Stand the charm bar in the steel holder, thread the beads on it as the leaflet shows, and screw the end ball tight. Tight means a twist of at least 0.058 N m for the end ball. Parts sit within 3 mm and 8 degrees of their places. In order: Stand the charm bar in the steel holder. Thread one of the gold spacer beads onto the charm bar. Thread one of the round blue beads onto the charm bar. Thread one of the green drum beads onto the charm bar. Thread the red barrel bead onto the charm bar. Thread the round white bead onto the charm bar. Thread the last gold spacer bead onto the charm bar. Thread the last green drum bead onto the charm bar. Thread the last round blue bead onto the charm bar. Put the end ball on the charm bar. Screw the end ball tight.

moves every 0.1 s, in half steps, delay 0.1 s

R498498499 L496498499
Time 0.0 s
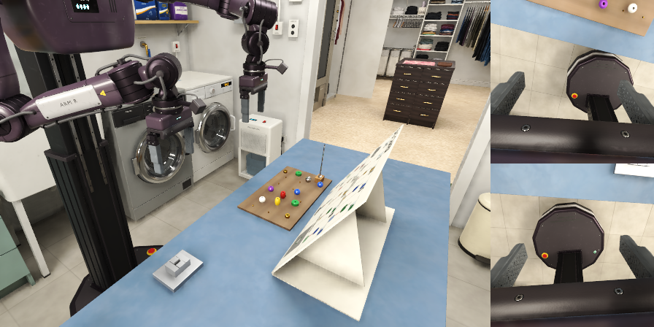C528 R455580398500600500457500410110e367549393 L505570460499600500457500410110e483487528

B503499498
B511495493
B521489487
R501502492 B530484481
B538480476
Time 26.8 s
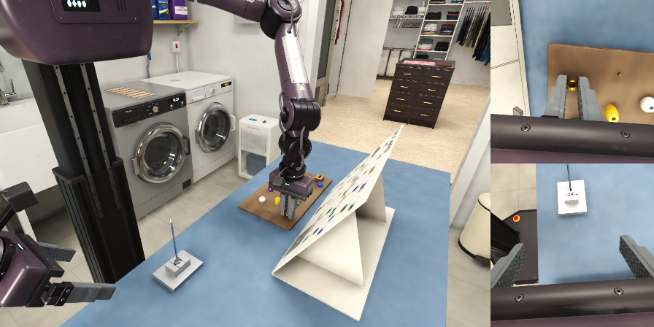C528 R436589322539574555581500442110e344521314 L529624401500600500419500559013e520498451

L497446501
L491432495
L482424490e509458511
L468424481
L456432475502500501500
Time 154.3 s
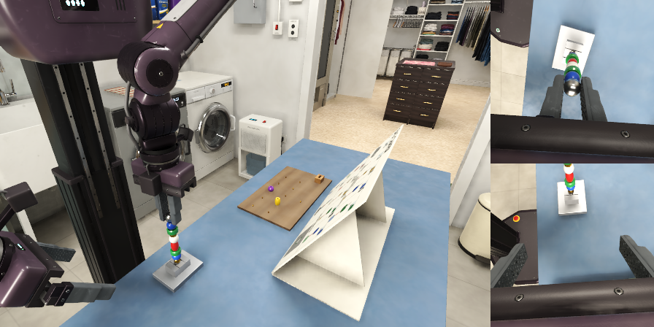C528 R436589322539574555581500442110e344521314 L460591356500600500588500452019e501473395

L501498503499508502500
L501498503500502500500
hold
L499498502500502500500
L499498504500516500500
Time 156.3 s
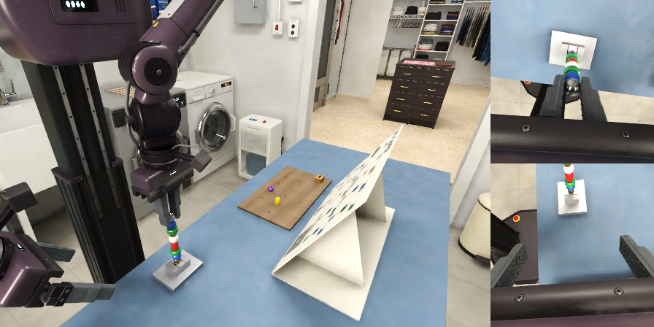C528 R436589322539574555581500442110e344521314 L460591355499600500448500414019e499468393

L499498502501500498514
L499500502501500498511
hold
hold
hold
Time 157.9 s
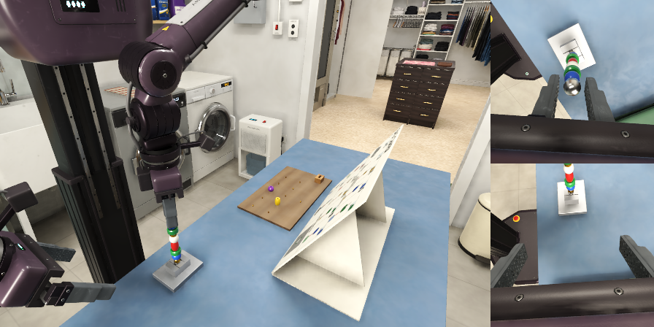C528 R436589322539574555581500442110e344521314 L460591355499600500548500412030e504478398

L499498502500396500500
L499500504500394500500
L499500504501394498500
L499498502501394498500
L499498502500394500500
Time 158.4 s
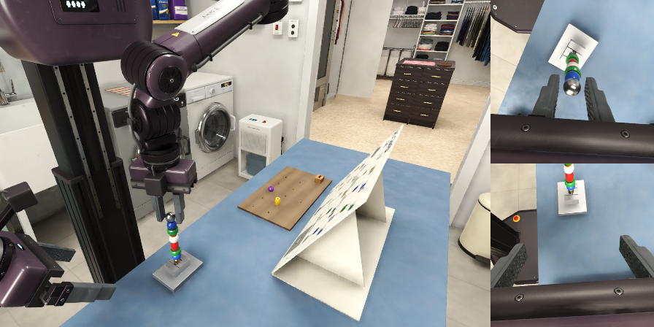C528 R436589322539574555581500442110e344521314 L460591355500600500600500493030e507489403

L499500504500394500500
L499500504500394500500e499510504
L499498502501394498500e497498497
L500496500499394497500e497494495
L499500502500396500500e500502500
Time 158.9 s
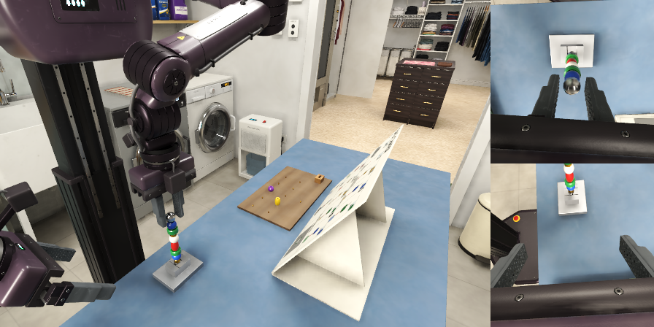C528 R436589322539574555581500442110e344521314 L460590355500600500559500581030e507494405

L499500502500396500500e500500500
L501500504500394500500e498504499
L499498504500394500500e500500500
L499498504500394500500e497496495
L499498502500394500500e497500497
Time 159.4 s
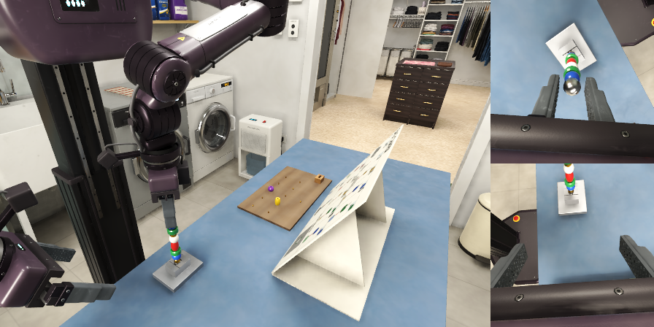C528 R436589322539574555581500442110e344521314 L460591355500600500464500593030e507494406

L499500502500394500500e497502497
L499500504500394500500e498504499
L499498504500398500500e499494496
L501498504500416500500
L501498503500440500500e496506499
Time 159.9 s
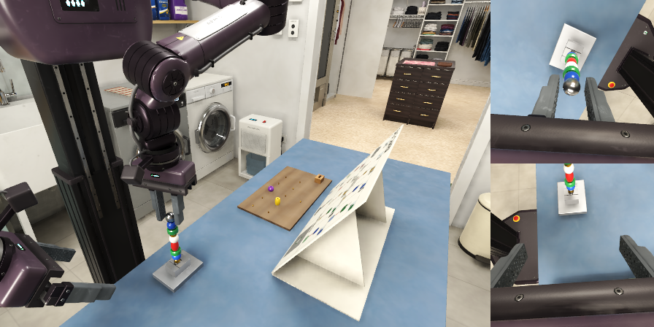C528 R436589322539574555581500442110e344521314 L460591355500600500402500522030e507494405

L499500504500468500500
L499500502500490500500
hold
L499498502
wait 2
L499498504500500500497
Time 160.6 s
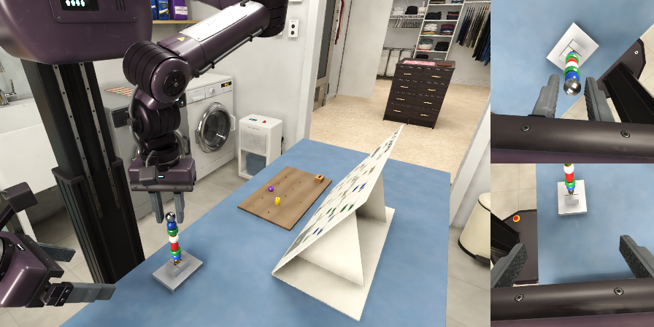C528 R436589322539574555581500442110e344521314 L460591355500600501400500502030e507495406

L499498504500500500496
hold
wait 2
L501500503500500500497
hold
L499498504500500500497
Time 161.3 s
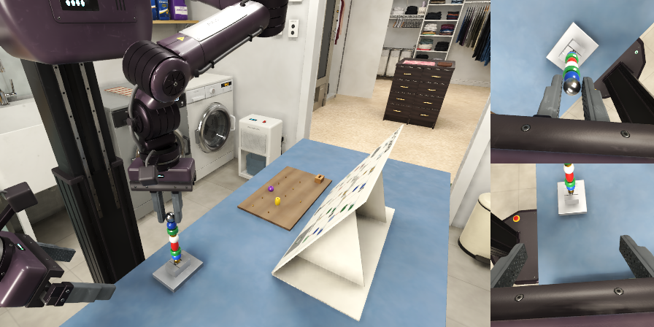C528 R436589322539574555581500442110e344521314 L461591355500600501400500502023e507495406

L499498504
L499498502498500499497
hold
hold
L499500504500500500496
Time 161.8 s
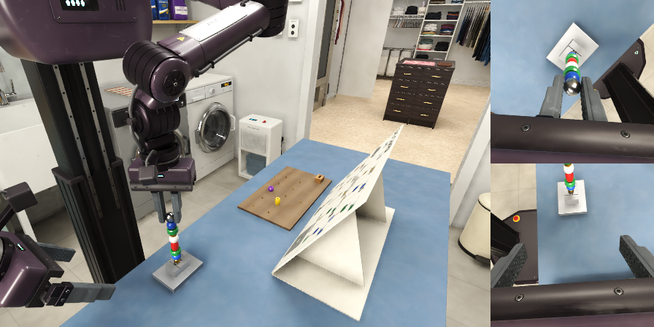C528 R436589322539574555581500442110e344521314 L460591355500600501400500502019e507495406

L499500502500500500509
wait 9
L501500504500520500500
L501500504500544500500
L499500502500570500500
L499498502500590500500e497470484
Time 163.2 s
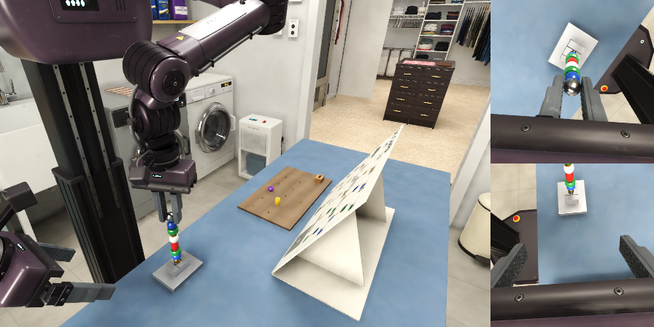C528 R436589322539574555581500442110e344521314 L461591355500600501403500524019e507494405

L499498502500596500500
L499498502500598500500
L499498504499598502500e495464484
L499498504497600501500
L501498503498598499500
